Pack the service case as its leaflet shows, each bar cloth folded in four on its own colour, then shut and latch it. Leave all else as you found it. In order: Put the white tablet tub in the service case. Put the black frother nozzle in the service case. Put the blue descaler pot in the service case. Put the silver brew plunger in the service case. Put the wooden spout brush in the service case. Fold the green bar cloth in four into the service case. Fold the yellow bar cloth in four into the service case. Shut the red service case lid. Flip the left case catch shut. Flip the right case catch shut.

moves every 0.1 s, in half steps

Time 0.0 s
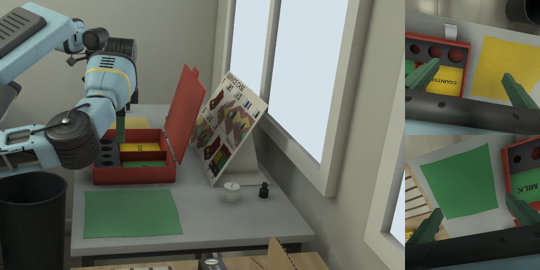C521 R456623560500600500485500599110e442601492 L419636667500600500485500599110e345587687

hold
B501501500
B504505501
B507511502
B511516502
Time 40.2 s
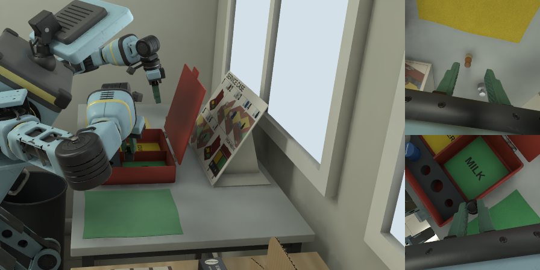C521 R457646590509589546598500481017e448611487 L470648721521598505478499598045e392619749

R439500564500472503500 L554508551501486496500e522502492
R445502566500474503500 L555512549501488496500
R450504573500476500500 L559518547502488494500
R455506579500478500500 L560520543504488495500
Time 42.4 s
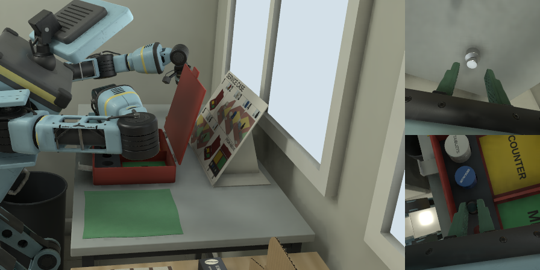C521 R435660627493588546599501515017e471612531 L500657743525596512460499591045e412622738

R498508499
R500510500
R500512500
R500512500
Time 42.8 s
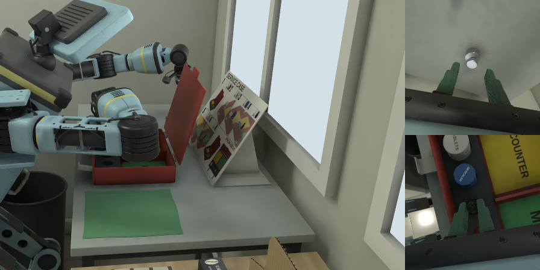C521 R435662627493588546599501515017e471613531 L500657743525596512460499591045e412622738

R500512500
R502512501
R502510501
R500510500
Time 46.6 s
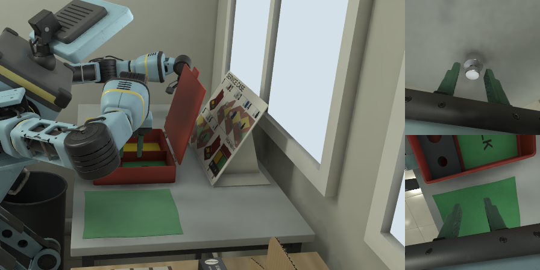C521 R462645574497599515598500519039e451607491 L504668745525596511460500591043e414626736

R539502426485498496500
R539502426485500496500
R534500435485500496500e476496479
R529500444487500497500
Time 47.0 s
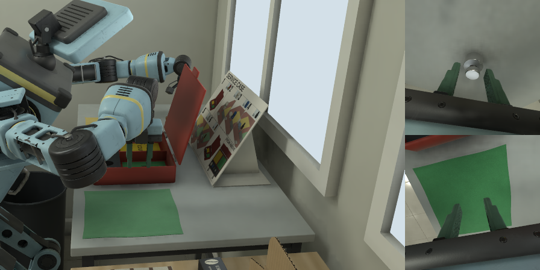C521 R470645558499600505598500519039e445608485 L504668745525596511460500591043e414626736

R521500458491498498500
R514500473494500498500
R506500487496500499500
hold
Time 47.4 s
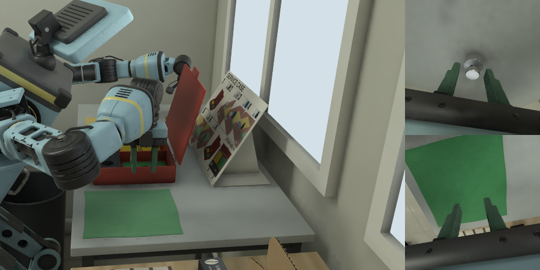C521 R473645551500600500598500520039e443608483 L504668745525596511460500591043e414626736

hold
L500500500500500500493
hold
L500500500500500500493
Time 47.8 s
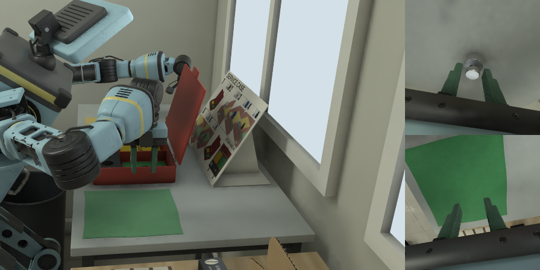C521 R473645551500600499598500520039e443608483 L504668745525596511460500591036e414626736

hold
L500500500500500500493
hold
L500500500500500500493
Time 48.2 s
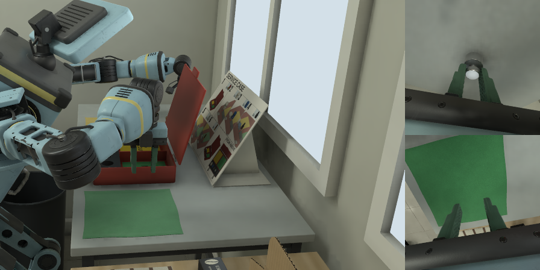C521 R473645551500600499598500520039e443608483 L504668745525596511460500591024e414626736

hold
hold
hold
L500484500
L500468500
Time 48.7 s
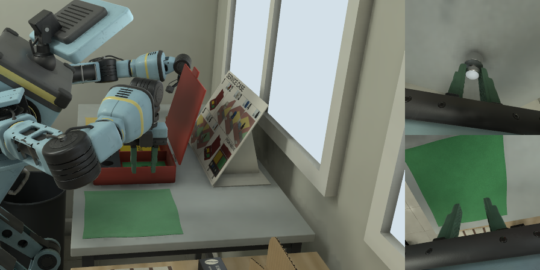C521 R473645552500600499598500520039e443608483 L504666745526596511460500591023e414625736

L494452498
L484448495500502500500
L463448486502508501500
L443450472500512500500
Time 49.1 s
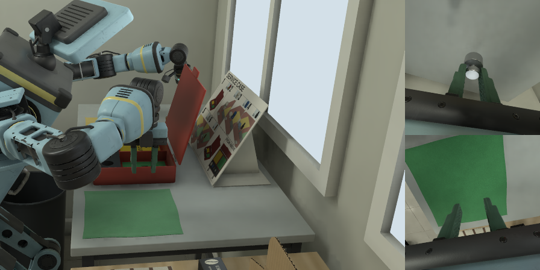C521 R473645551500600499598500520039e443608483 L498655742526596511463499593023e411622738

L427458463500512500500
L422470456500514500500
L426482451499518502500e441494530
L430488450499524502500
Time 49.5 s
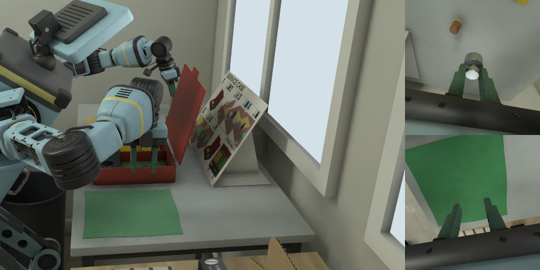C521 R473646551500600499598500520039e443608483 L482649733528596508475499597023e398621746

L433492446499526502500
L432494444499528502500
L433496439499528502500
L434496435499528502500
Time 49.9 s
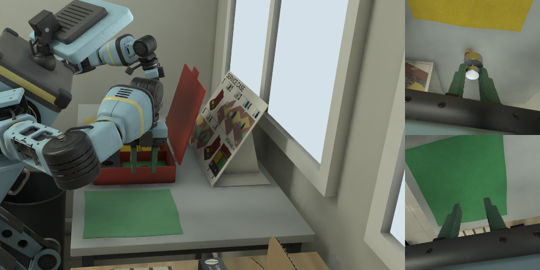C521 R473645551500600499598500520039e443609483 L468647721529596502495499600023e388621750

L435496433499528502500
L438496430499530502500
L442498428499530502500
L448498428499528502500e490492503
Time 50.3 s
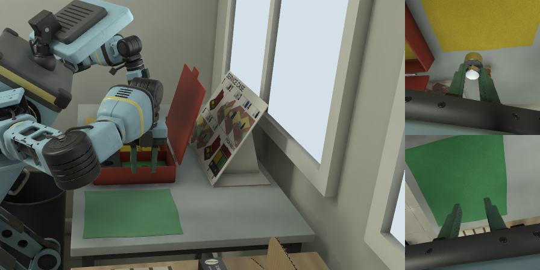C521 R473645551500600499598500520039e443609483 L455647706528596496516499599023e382620751

L458498428499528502500
L463498427500530500500
L466498424500532500500
L467498423499534502500
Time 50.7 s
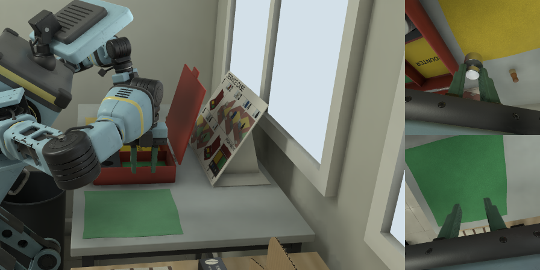C521 R473645551500600499598500520039e443608483 L447646692527596491535499594023e385619751

L469500419499534502500
L474500418498532499500
L478500416498532499500e557496479
L480500413499534502500e569494471
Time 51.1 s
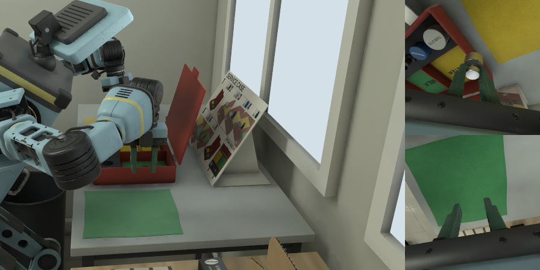C521 R473646551500600499598500520039e443609483 L441646672523596484560499580023e396619747

L483500409499534502500e577492461
L484500411500532500500
L487500413500530500500
L493500415500530500500
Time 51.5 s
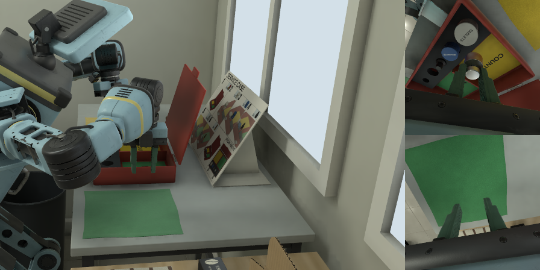C521 R473645551500600499598500520039e443608483 L438646653518596479577499563023e413618737

L499500415500528500500
L502500414497524500500
L502502414497524500500
L500504416500524500500
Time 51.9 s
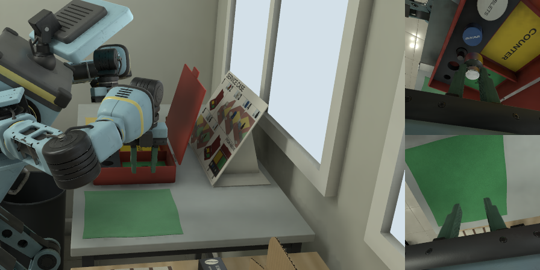C521 R473645551500600499598500520039e443608483 L438647634513596475588500547023e429618722

L499506418500524500500
L499508418498522499500
L501516419498518499500e539496429
L503524426500510500500e533502437
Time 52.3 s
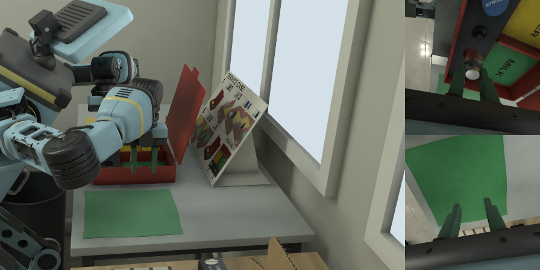C521 R473646551500600499598500520039e443608483 L438650616510596474594500534023e439617706

L503528454500504500500
L501528483
L501528498
L499528502
